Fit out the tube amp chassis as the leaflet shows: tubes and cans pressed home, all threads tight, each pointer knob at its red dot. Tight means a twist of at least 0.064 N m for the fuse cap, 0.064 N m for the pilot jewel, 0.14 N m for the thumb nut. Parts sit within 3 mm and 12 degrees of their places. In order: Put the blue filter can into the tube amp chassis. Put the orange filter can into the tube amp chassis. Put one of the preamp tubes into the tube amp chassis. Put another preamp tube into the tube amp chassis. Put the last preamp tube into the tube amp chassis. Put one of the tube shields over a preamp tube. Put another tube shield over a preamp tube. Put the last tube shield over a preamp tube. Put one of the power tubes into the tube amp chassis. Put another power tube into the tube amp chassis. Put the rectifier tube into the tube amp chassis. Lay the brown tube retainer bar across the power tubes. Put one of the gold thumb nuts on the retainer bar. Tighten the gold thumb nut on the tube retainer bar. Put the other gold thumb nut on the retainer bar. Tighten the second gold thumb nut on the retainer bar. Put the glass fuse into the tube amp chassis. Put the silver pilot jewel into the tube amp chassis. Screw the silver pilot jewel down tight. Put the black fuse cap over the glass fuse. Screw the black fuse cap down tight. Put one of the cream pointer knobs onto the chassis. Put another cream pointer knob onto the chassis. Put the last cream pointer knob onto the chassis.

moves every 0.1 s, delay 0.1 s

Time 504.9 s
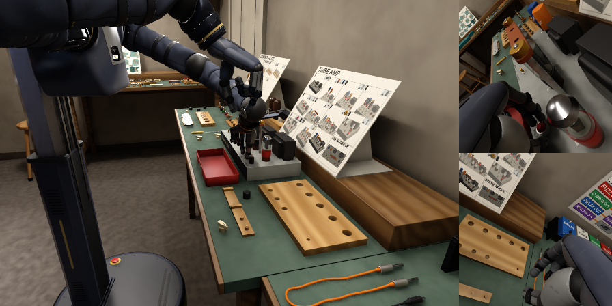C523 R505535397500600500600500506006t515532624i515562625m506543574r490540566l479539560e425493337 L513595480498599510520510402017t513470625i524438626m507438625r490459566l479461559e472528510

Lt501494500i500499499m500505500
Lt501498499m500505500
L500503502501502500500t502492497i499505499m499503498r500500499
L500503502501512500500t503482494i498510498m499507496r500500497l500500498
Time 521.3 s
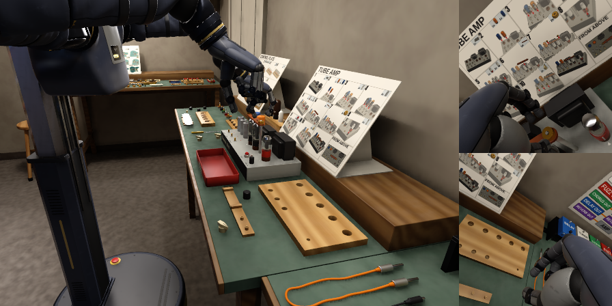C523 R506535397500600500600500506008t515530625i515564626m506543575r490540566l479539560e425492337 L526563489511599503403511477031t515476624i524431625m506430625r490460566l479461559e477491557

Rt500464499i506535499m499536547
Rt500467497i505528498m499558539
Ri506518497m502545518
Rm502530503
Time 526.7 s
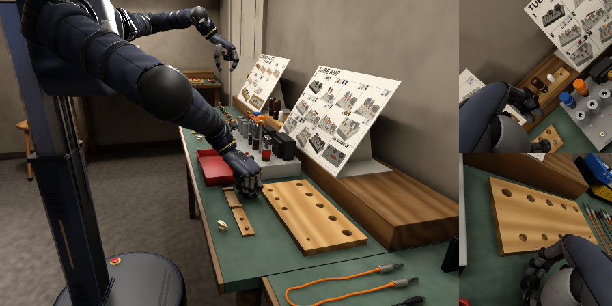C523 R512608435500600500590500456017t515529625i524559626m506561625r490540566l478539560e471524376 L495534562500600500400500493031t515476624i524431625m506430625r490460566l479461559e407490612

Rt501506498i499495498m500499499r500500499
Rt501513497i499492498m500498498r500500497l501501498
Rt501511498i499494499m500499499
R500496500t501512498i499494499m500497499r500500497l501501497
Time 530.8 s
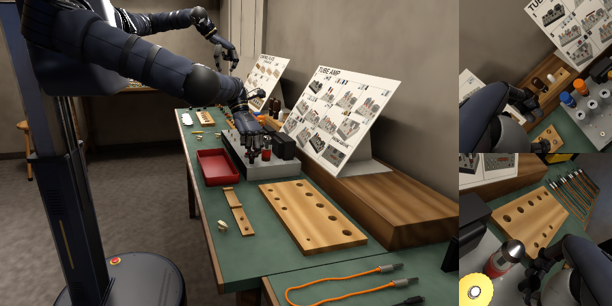C523 R518590467500600500541500409014t514530624i524557625m506560625r490544556l478542551e482528416 L494534562500600500400500493031t515476624i524431625m506430625r490460566l479461559e407490612

R500501500500539500500t502511498i499493498m500497499e503490524
R500501500500525500500t501504499i500498499m500499499
Rt500499500i500501500m500501500
Rt500497500i499502500m500502500
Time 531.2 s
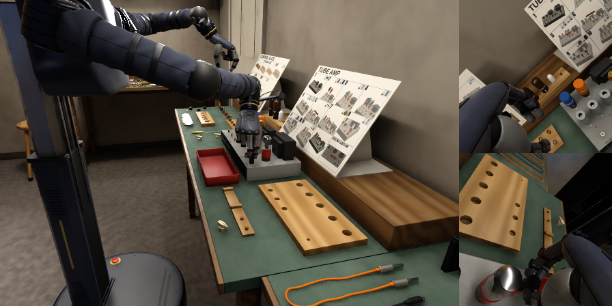C523 R518590467500600500490500400014t513530624i524558626m506561625r490544556l478542551e482527425 L494534562500600500400500493031t515476624i524431625m506430625r490460566l479461559e407490612

Rt501496500i499503500m500503500
Rt501496500i500504500m500504500
Rt501494500i500513499m500507500r500498504l500500503
Rt501497500i500510500r500497506l500499503
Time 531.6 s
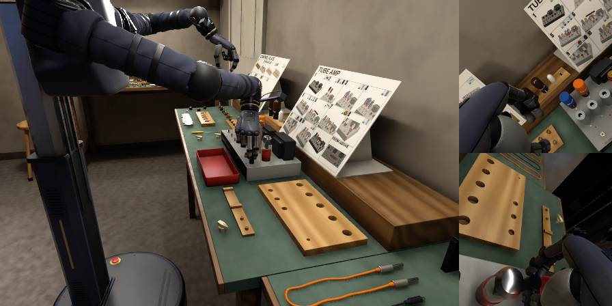C523 R518590467500600500489500401022t514526624i524561625m506564625r490544556l478542551e482527425 L495534562500600500400500493031t515476624i524431625m506430625r490460566l479461559e407490612

R500499500m500504500r500499504l501497504
Rr500499506l500498505
Rl500500503
R500500500r500499504l500500503
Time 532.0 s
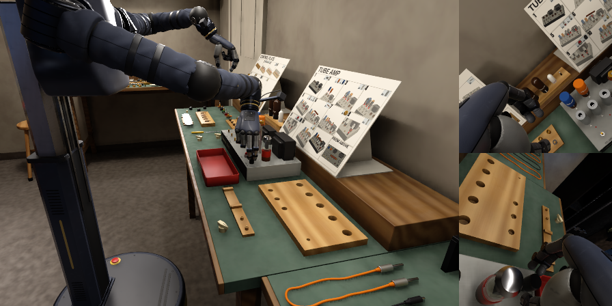C523 R518590467500600500489500401033t515523624i524571625m506570625r490541561l479539556e482527425 L495534562500600500400500493031t515476624i524431625m506430625r490460566l479461559e407490612

hold
Rr500500501
Rr500500501l500500501
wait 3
R500500499
hold
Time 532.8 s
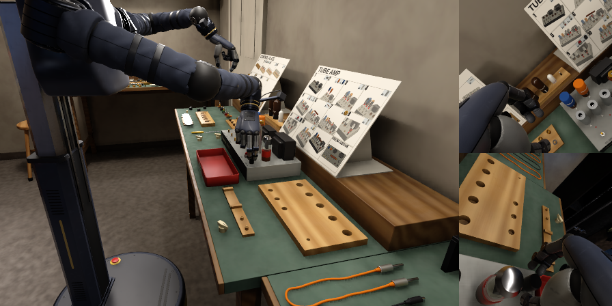C523 R518590467500600500489500401033t515523624i524571625m506570625r490540566l478539559e482527425 L495534562500600500400500493031t515476624i524431625m506430625r490460566l479461559e407490612

hold
hold
R499500501494480500500e503493500
R498500502489459499500
R498499502492450498500
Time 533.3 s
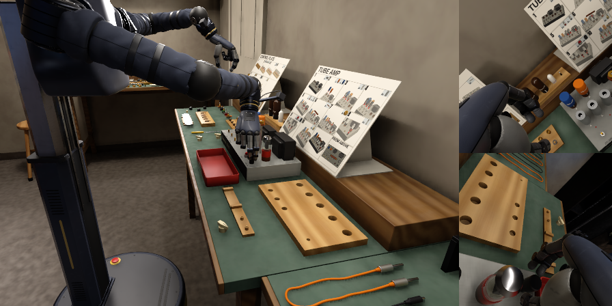C523 R518590467501600497500497400033t515523624i524571625m506570625r490540566l478539559e483526425 L495534562500600500400500493031t515476624i524431625m506430625r490460566l479461559e407490612

R498499500497449499500l501500500e507482469
R499500498499450500500
R499500498500450500500e505476462
R499500499500450500500
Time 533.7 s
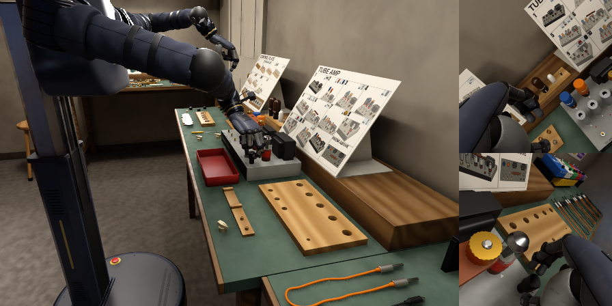C523 R517590467508599492568489427033t515523624i524571625m506570625r490540566l479539559e485519414 L495534562500600500400500493031t515476624i524431625m506430625r490460566l479461559e407490612

R499500499500453500500t500504500i500496500m500497500e499477461
R498500500500471500500i500495500m500496500
R499499500501490500500t500504500i500495500
Rt500504500i500495500m500496500
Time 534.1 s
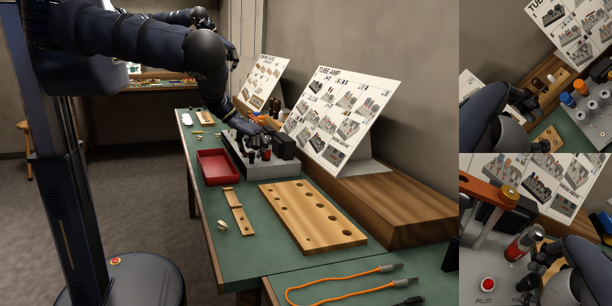C523 R517590467511599497598489481028t515526624i524568626m506568625r490540566l479539559e486510400 L495534562500600500400500493031t515476624i524431625m506430625r490460566l479461559e407490612

Ri500495500m500496500
R501500500500500501500t500503500i500495500m500496500
Rt500504500i500494500m500496500
R500500499i500494499m500496500
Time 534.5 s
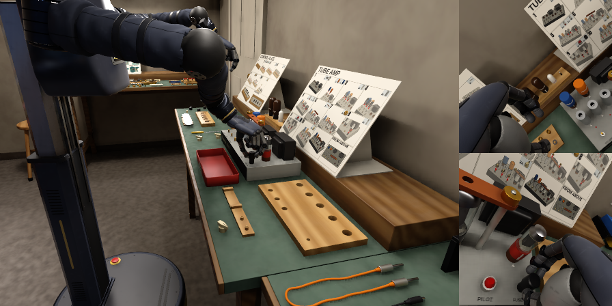C523 R517590467510599498598490482019t515529624i524562626m506563625r490540566l479539559e486510399 L495534562500600500400500493031t515476624i524431625m506430625r490460566l479461559e407490612

R500500499500504499500t500499500i500499499m500496500
R500501500500522500500t500503499i499497499m500499500
R501501501500541500500t501511497i499494498m500498498r500500498l500500499e502519534
R500500501500550500500t502518495i498491498m500496498r500500497l500500497
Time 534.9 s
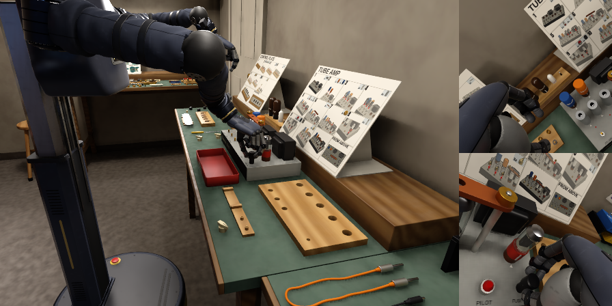C523 R517590467510599497595490470017t515528625i524561625m506560625r490540566l479539559e486512402 L495534562500600500400500493031t515476624i524431625m506430625r490460566l479461559e407490612

R501500501500552500500t503519494i498491497m500494497e497522542
R501500501500552500500i498491497r500500497l501501497
R501500500499551500500r500500497l501501498
R501500500499552500500t504517495i499490497m500493497l501501498e494508538
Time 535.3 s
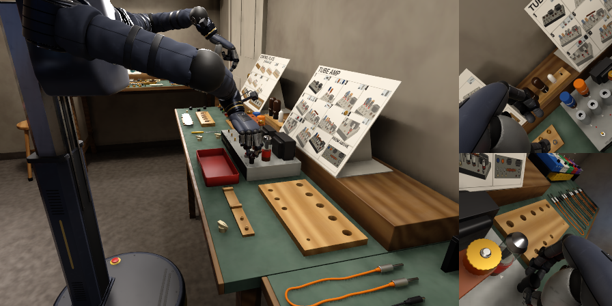C523 R517590467505600492548490413014t514531624i524560626m506560625r490540563l479539556e485521419 L495534562500600500400500493031t515476624i524431625m506430625r490460566l479461559e407490612

R501500500500548500500t503513497i499493498m500495498e498494535
R501499500500530500500t501504499i499498499m500498499r500500501l500499500
R501499499500511500500t500499500i499501500m500501500l500499501
Rt500498500i499502500m500502500
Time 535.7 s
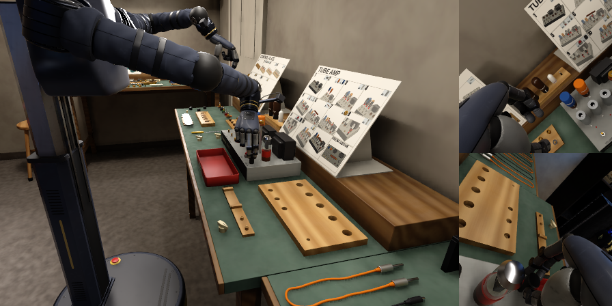C523 R517590467499599489487489401015t514531624i524560626m506561625r490540561l479540554e483522432 L495534562500600500400500493031t515476624i524431625m506430625r490460566l479461559e407490612

Rt500497500i500503500m500503500l500500501
Rt500497500i500504500m500505500
Rt501493500i500509500m500508500r500500502l500500502
Rt501495500
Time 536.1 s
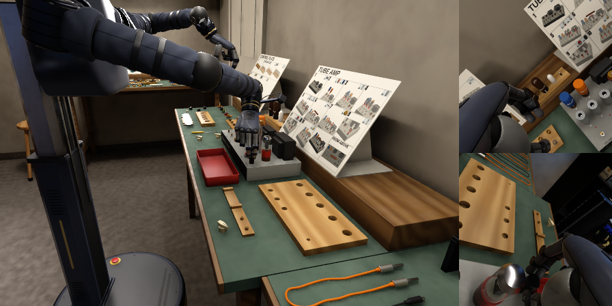C523 R517590467499599490485490402022t513527624i524563626m506564625r490540562l479539556e483522433 L495534562500600500400500493031t515476624i524431625m506430625r490460566l479461559e407490612

R500500500t501497500r500500502
Rr500500502l500500502
R500500500500496500500
R500501500500479500500
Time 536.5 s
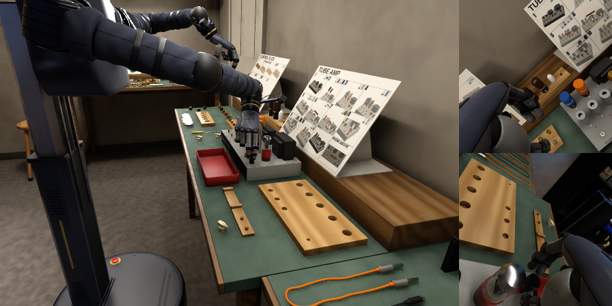C523 R517590467499599490485490402033t514522624i524571626m506570625r490540565l478539558e483522433 L495534562500600500400500493031t515476624i524431625m506430625r490460566l479461559e407490612

R499500500500460500500r500500501e508487476
R498500499500450500500
R498500498500448500500e508480465
R499500499500449500500
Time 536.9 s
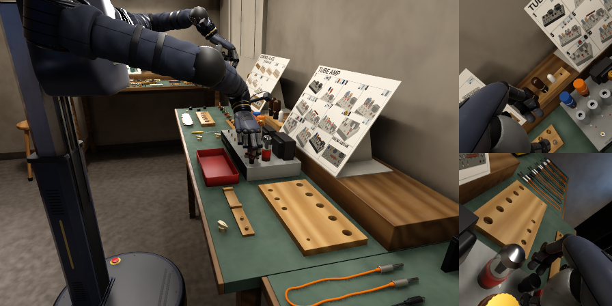C523 R517590467504599490534489407033t514522624i524571626m506571625r490540566l478539559e485518424 L495534562500600500400500493031t515476624i524431625m506430625r490460566l479461559e407490612

R499500500500449500500e505474465
R499500500500449500500
R498499499500452500500t501504500i500494499m500497500e499477461
R498499499500470500500t501505500m500496500
